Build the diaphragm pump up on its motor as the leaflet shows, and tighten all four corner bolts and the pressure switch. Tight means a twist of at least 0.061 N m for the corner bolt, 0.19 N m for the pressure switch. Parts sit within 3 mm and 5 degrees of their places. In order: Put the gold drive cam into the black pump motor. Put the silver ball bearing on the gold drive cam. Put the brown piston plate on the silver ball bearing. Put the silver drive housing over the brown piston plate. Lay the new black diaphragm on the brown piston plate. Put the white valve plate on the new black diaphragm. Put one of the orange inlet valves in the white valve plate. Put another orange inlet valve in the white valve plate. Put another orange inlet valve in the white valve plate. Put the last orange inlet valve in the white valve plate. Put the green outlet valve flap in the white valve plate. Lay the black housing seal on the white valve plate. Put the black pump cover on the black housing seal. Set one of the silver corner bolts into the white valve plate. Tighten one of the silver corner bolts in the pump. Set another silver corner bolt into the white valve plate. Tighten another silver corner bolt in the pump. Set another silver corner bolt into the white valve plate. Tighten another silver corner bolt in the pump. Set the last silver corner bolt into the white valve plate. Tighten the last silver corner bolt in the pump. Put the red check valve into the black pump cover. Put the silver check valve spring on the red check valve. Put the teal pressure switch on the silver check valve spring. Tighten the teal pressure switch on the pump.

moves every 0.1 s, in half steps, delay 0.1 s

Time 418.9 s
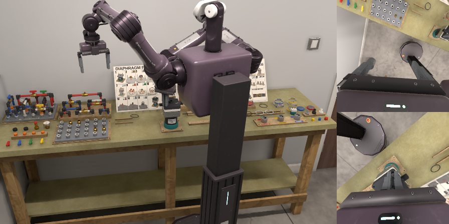C528 R498713674500600501420500560007e562610690 L417636614500600500591500540110e463569553

R503502498498618501500
R505502496500618500500
R505502496500618500500e500516503
R505502496500618500500e497508500
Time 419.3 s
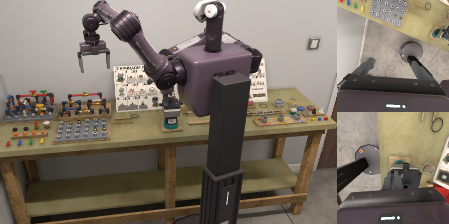C528 R497713674500600500496500600007e563616693 L417636614500600500591500540110e463569553

R506502495500618500500e497504500
R505502493498618501500e496502498
R505502493498618501500e496504498
R505502493497618500500e496502498
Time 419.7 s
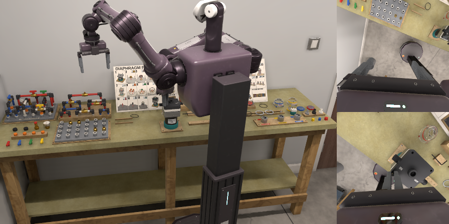C528 R497713674500600501575500566007e564616693 L417636614500600500591500540110e463569553

R505502493497618500500e497508500
R505502493500618500500e496504498
R502502493500618500500e496502498
R502502493497618500500e497504500
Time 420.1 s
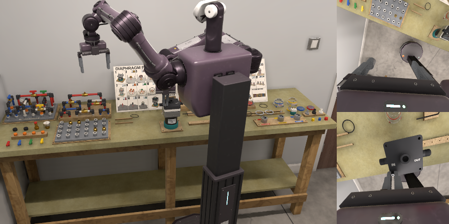C528 R498713674500600501598500482007e564616693 L417636614500600500591500540110e463569553

R502502493497618500500e496500498
R502500493498618501500e496504498
R501500494500618500515e496504498
R501500494498618501508e496502498
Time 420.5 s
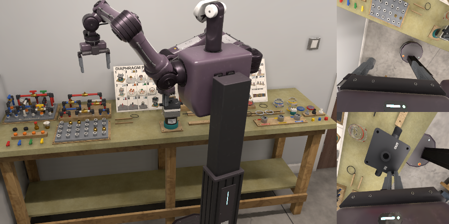C528 R498713674500600501547501412007e563616693 L417636614500600500591500540110e463569553

R502502496498602501500e496502498
R502502496498520501500
R500502497498430501500
R502498499500392500500
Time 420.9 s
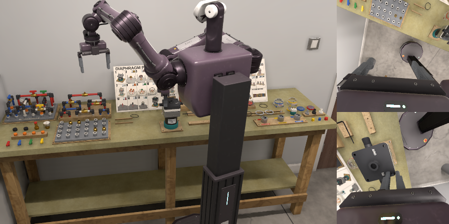C528 R498714674500600500511500401015e563614692 L417636614500600500591500540110e463569553

R504498499500386500500
R504498499500384500500
R504498499500382500500e487464480
R503498498500382500500
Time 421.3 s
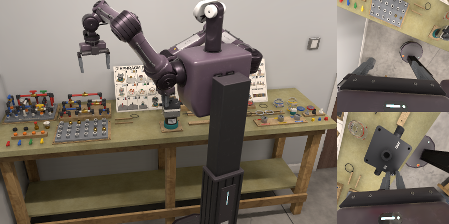C528 R498714674500600500584500445015e561607689 L417636614500600500591500540110e463569553

R502498499500384500500
R502500499498384501500e486466476
R503500500498384501500
R504498499501384502500
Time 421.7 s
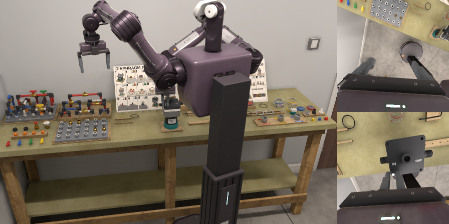C528 R497714674500600500595500531015e558599684 L417636614500600500591500540110e463569553

R504498499500384500500e494490489
R503498500500386500500e500506503
R503498500498386501500e498506501
R503500500498384501500e498500497
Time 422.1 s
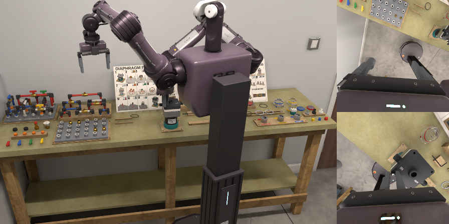C528 R498714674500600500536500593015e558598682 L417636614500600500591500540110e463569553

R503500498500382500500e497502500
R503498498500384500500e500504503
R502498499500384500500e498504501
R503498500500384500500e497504500
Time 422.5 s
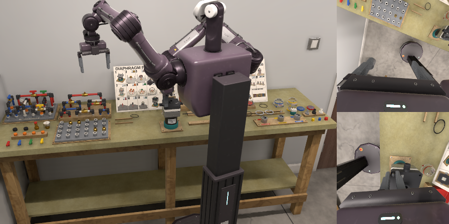C528 R498714674500600500450500586015e558598682 L417636614500600500591500540110e463569553

R503498498500384500485e498504501
R503500498500384500500e497502500
R503500498500392500500
R504498499500434500500
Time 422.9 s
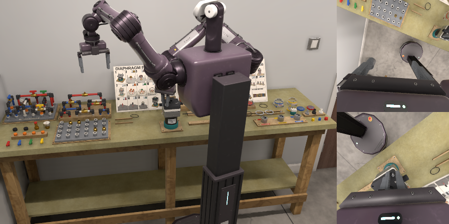C528 R498714674500600500401500516011e557597681 L417636614500600500591500540110e463569553

R504498499500476500500
hold
hold
hold
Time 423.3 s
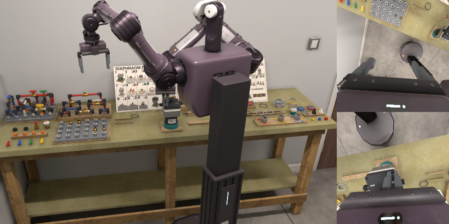C528 R498714674500600500400500496007e557596681 L417636614500600500591500540110e463569553

hold
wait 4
R504496499500550500500
R504496499500600500500
R504496499500616500500
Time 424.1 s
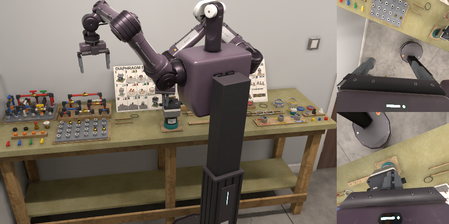C528 R498714674500600500405500533007e558599684 L416636614500600500591500540110e463569553

R504496499500618500500
R506496498500618500500
R506496498500618500500
R506496498500618500500
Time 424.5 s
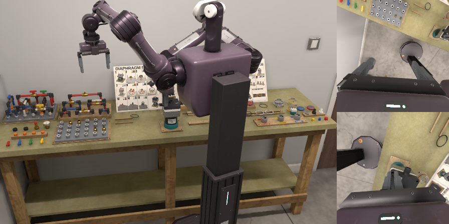C528 R497714674500600500467500595007e561608689 L416636614500600500591500540110e463569553

R506496498500616500500
R506496498500616500500e503532510
R506496498500618500500
R506496498500616500500e502522506
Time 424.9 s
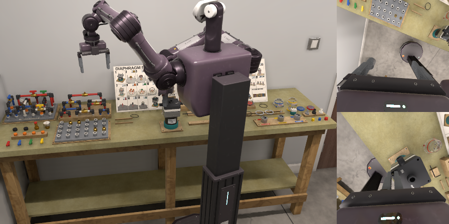C528 R497714674500600500554500584007e564615693 L417636614500600500591500540110e463569553

R508496497500616500500e497508500
R506496495499618498500e495498497
R505496496499616498500e497504500
R505496496500616500500e496502498
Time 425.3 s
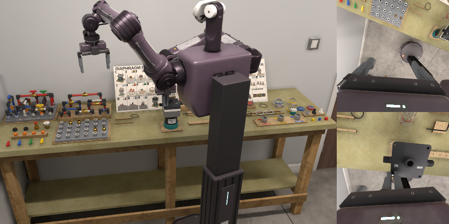C528 R498714674500600500599500511007e564617693 L417636614500600500591500540110e463569553

R505496496500618500500e496502498
R505496496499618498500e496502498
R505496496499616498500e495498497
R505496496500616500500e496502498
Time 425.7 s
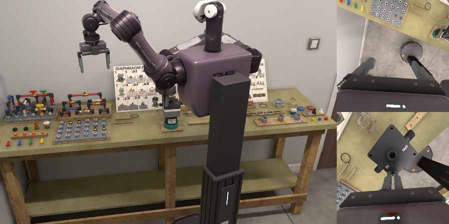C528 R498714674500600500570500429007e564617693 L417636614500600500591500540110e463569553

R503496498500616500514e495498497
R503496498500616500507e496502498
R503496498500602500500e495496497
R502496499500522500500
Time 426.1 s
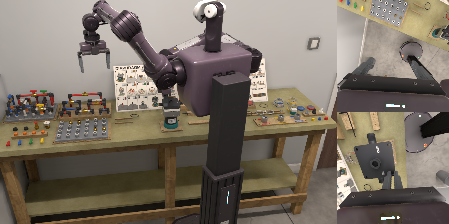C528 R498714674500600500493500400013e564616693 L417636614500600500591500540110e463569553

R502496499500434500500
R503498498500396500500
R504498499500390500500
R503500500500388500500
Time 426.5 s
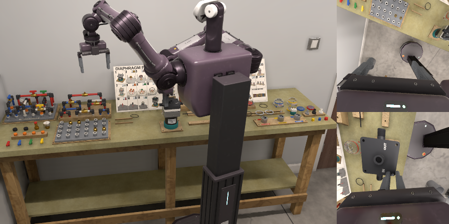C528 R498714674500600500554500416014e562611691 L417636614500600500591500540110e463569553

R503500500500388500500e489468483
R503498498498390501500
R502498496498390501500
R503500498500390500500e485466474
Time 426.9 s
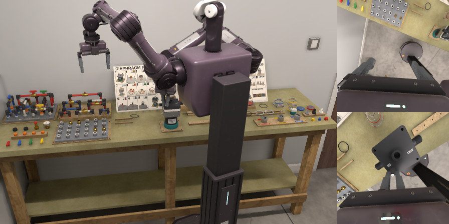C528 R498714674500600500599500486014e561604688 L417636614500600500591500540110e463569553

R504500499500390500500
R503498500500390500500
R502498499501390502500e494492492
R502498499500390503500e498504501
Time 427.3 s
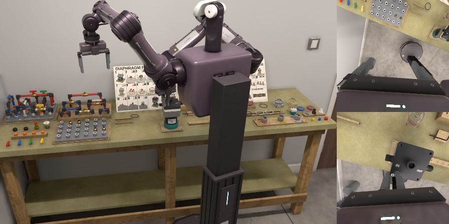C528 R498714674500600500576499565014e558599683 L417636614500600500591500540110e463569553

R504498499498390501500e498500497
R503498500500390500500e498500497
R502498499500390500500e497508502
R503498498500390500500e497506502
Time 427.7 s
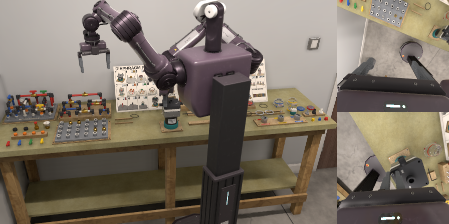C528 R498714674500600500502500600014e558599683 L417636614500600500591500540110e463569553

R504498499500390500500e498498497
R504500499500390500500e498500497
R502500499500390500500e497502500
R502498499500390500500e498504501
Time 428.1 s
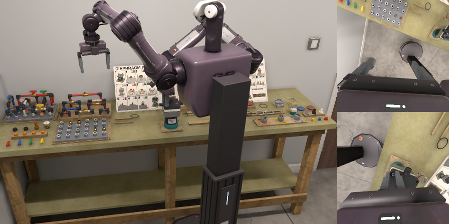C528 R498714674500600500427500568014e558599683 L417636614500600500591500540110e463569553

R503498498500390500486e496502498
R503500498500390500500
R502498499500398500500
R503498500500436500500
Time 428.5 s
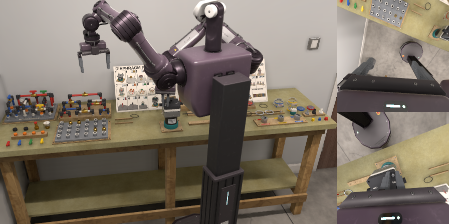C528 R498714674500600500400500492011e557596680 L417636614500600500591500540110e463569553

R504498499
hold
hold
hold
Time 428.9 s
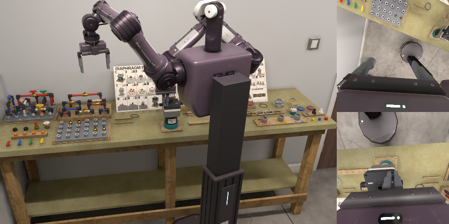C528 R498714674500600500401500483007e557595680 L417636614500600500591500540110e463569553

hold
R504498499500550500500
R504498499500600500500
R504498499498616501500
R504498499498616501500
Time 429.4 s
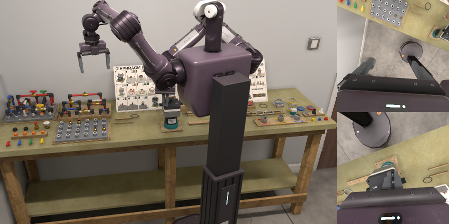C528 R498714674500600500405500531007e559600684 L416636614500600500591500540110e463569553

R504498499500616500500
R504498499500616500500
R504498499500616500500
R506498498500618500500
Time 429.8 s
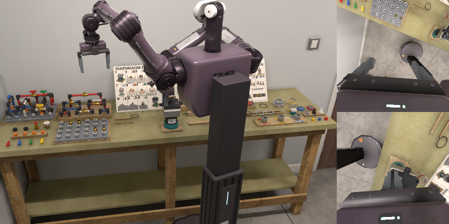C528 R497714674500600500465500594007e562609690 L417636614500600500591500540110e463569553

R506498498500618500500e504532512
R506498498500618500500
R506498498500616500500
R506498498499616498500e498522504
